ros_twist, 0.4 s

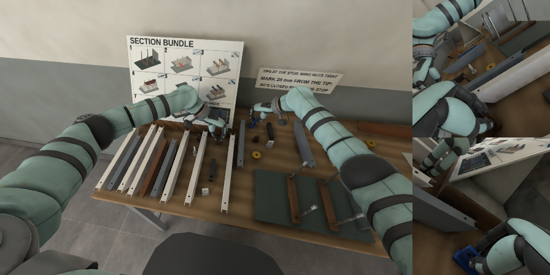R 650 -80 31, 6 10 -99, 45 88 12, 1, tips 12 32 104, 18 45 105, 3 46 105. L 525 58 31, -19 -12 -97, -21 97 -8, 0, tips 13 -34 104, 18 -47 106, 3 -47 105. Base. Head 12 46. Camera 126 16 545, 60 14 -79, 20 -98 -2

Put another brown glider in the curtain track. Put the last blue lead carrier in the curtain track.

right_twist: {linear: {x: 0.000, y: -0.001, z: 0.023}, angular: {x: 0.00, y: 0.00, z: 0.00}}
right_gripper: {position: 0.000}
right_thumb: {thumb_x: 0.000, thumb_y: 0.000, thumb_z: 0.000}
right_index: {index_x: 0.000, index_y: 0.000, index_z: 0.000}
right_middle: {middle_x: 0.000, middle_y: 0.000, middle_z: 0.000}
left_twist: {linear: {x: -0.004, y: 0.001, z: 0.028}, angular: {x: 0.00, y: 0.00, z: 0.00}}
left_gripper: {position: 0.000}
left_thumb: {thumb_x: 0.000, thumb_y: 0.000, thumb_z: 0.000}
left_index: {index_x: 0.000, index_y: 0.000, index_z: 0.000}
left_middle: {middle_x: 0.000, middle_y: 0.000, middle_z: 0.000}
cmd_vel: {linear: {x: 0.000, y: 0.000}, angular: {z: 0.000}}
head: {pan: 0.00, tilt: 0.00}
